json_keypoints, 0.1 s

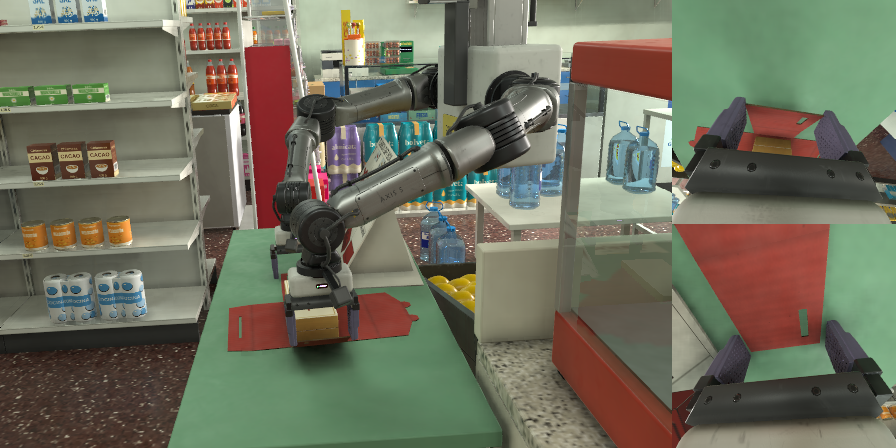R 535 76 872, 0 0 -100, 99 -13 0, 94. L 598 551 949, 0 3 -100, 99 -13 0, 85. Base. Camera 816 1453 1412, -25 -92 -29, -96 27 -4
{"right": {"points": [535.2, 76.4, 992.1, 478.6, 83.6, 872.2, 591.3, 68.5, 872.0]}, "left": {"points": [598.2, 547.3, 1069.0, 650.3, 544.3, 948.8, 546.2, 558.3, 949.3]}, "base": [0.0, 0.0, 0.000]}

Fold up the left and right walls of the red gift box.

{"right": {"points": [535.1, 76.3, 989.2, 484.7, 82.7, 869.2, 585.4, 69.3, 869.2]}, "left": {"points": [598.5, 547.5, 1069.0, 649.9, 544.6, 948.9, 547.1, 558.5, 949.3]}}
